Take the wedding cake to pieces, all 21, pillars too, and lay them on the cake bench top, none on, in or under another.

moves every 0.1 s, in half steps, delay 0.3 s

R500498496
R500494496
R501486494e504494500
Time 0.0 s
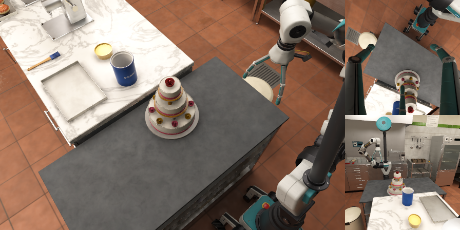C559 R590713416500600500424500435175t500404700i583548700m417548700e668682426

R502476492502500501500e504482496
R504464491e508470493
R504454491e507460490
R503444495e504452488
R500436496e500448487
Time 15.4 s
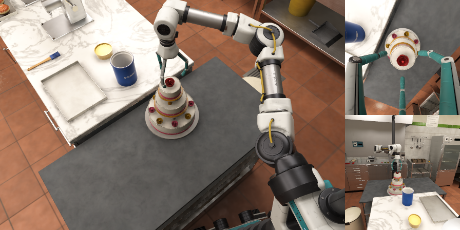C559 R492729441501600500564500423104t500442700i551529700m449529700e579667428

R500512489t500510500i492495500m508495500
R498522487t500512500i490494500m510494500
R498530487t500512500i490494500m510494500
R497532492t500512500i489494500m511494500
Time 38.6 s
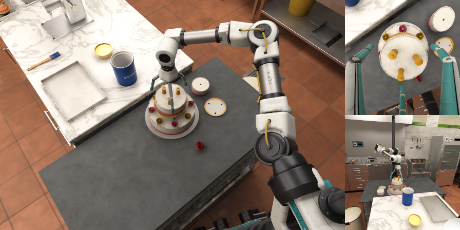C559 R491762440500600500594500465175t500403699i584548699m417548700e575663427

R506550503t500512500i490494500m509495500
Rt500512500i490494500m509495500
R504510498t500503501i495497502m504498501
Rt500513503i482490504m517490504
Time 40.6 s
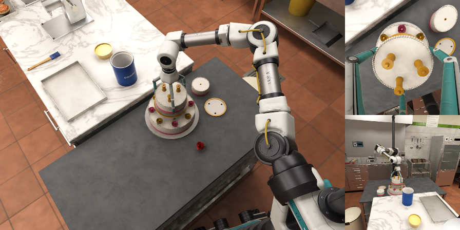C559 R492767441500600500594500465150t500420700i570542700m429542700e576664427

R455496373
R454496371
R454498371
R454500374e432558502
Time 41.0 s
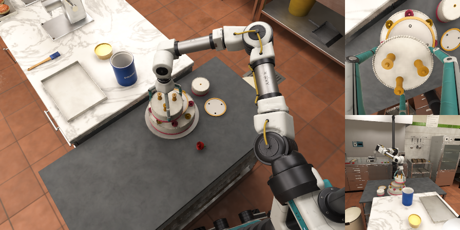C559 R486767426500600500594500465150t500420700i570541700m429542700e572665427

R457516377e425566498
R457534382
R464562398
R471582415
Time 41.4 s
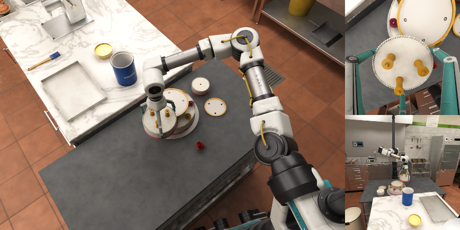C559 R478768405501600500594500465150t500420700i570541700m429542700e561671427

R480600431
R483606445
R489602459
R492590471
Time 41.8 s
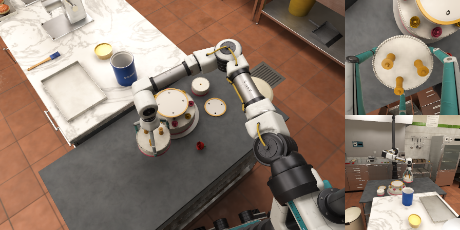C559 R471780388501600500594500465150t500420700i570541700m429542700e548683426

R495570482
R498552490
R500528494
hold
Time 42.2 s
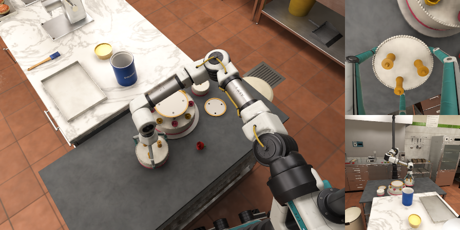C559 R469798381501600500594499465150t500420700i570541700m429542700e540693423

R503496497
hold
hold
hold
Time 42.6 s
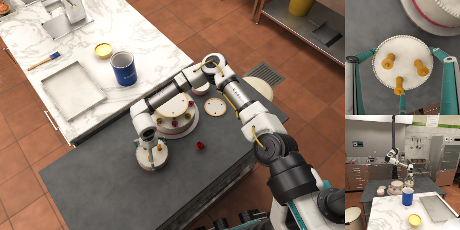C559 R468804381500600500594500465150t500420700i570541700m429542700e538696422

hold
R504490498
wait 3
R503496497t499523503i472483503m528482503
Rt499515502i478486502m524485503
Rt500491498i501500499m500499499
Rt500473491i523513491m477512491
Rt500467489i530518487m470517487
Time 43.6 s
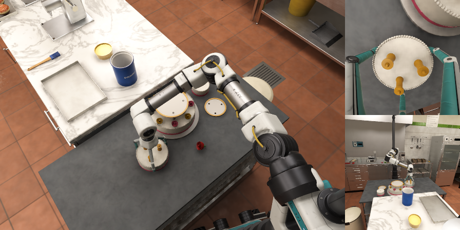C559 R468804381500600500594500465150t500420700i570542700m429542700e538696422

Rt500468486i531518484m469518484
hold
hold
hold
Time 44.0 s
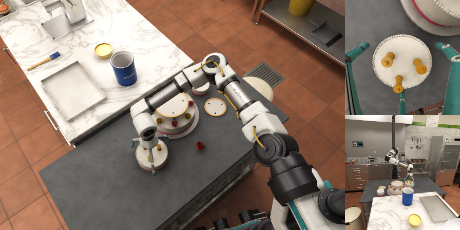C559 R468803381500600500594500465175t500388689i596556690m403555690e538696422

R504474498t500504502i498498501m503499501
R504448501t500506502i495497502m505498502
R512412519t500506502m505498502
R522392540t500505502i496498502m504497502
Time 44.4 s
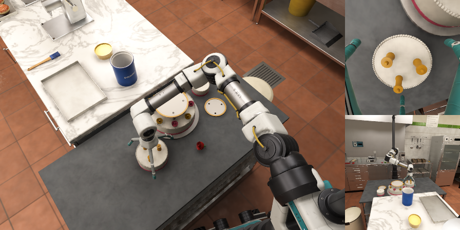C559 R468804381500600500594500465175t500376683i607562682m392562682e538696422

R531382560i496498502m504498502
R536386572t500510505i487492507m513492507
R541402588t500502501i496498502m504498502e574424515
R546424603t500509504i488493506m512493506e580430512
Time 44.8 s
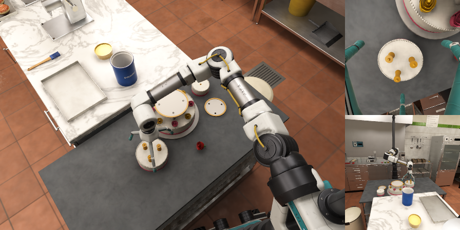C559 R470790385500600500594500465175t500384686i602559685m399559685e542690424

R552452617t500495497i506504497m493504497
R555472626t500494498i507504497
R555486629t500493497
R552492631
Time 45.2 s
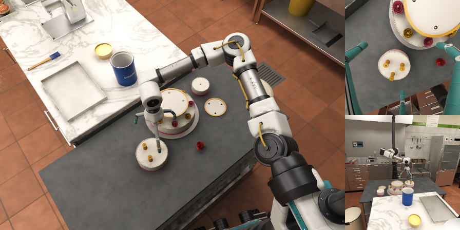C559 R477774400500600500594500465175t500392690i590552691m410552691e555676427

R552494631
R550496627e541488500
R543502603
R530510573
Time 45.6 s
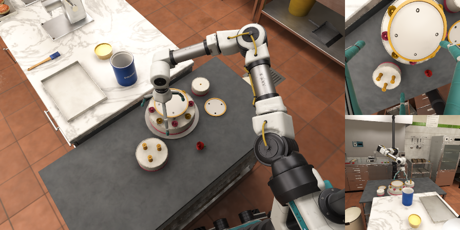C559 R485772422500600500594500465175t500384687i599558687m400558687e567667427

R517510538
hold
R503500503
hold
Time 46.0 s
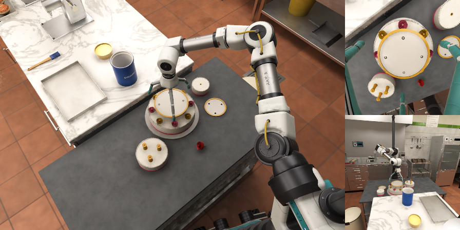C559 R492773439500600499594500465175t500384687i599558687m400558687e573664427

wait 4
R500498497
R498498496
hold
hold
hold
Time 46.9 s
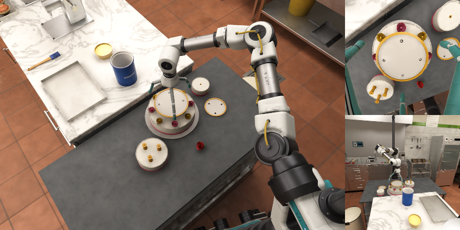C559 R492774441500600500594500465175t500384687i599558687m400558687e573665427

R500518497t500503502i498499502m502499502
R498536496t500508506i494496506m507496506
R498540496t500512509i490494509m511494509
R500530497t500511508i489494508m511494508
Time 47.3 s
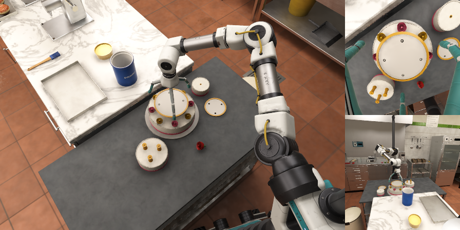C559 R492774441500600500594500465175t500385687i599558687m400558687e573665427

R500516497t500512506i489493507m510494507
Rt500513503i489494504m510494504
Rt500512502i491494502m510494502
Ri498499501m506496501
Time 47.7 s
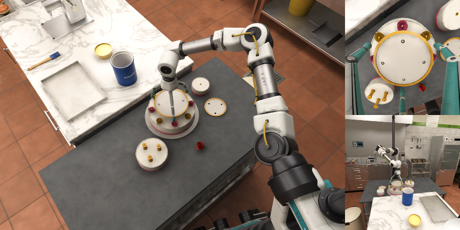C559 R491780440500600500594500465175t500398697i588551696m412551696e571667428

Rt500504501i495497502
R503494497t500508503i488493505m509494504
R503488500t500513503i481489505m515491505
R503482500t500514503i481489505m517490505
R503470500
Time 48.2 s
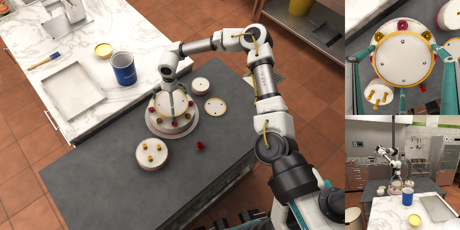C559 R491781440500600500594500465173t500408699i582548699m420547699e570667428

R501464499i483489505
R501468499
hold
hold
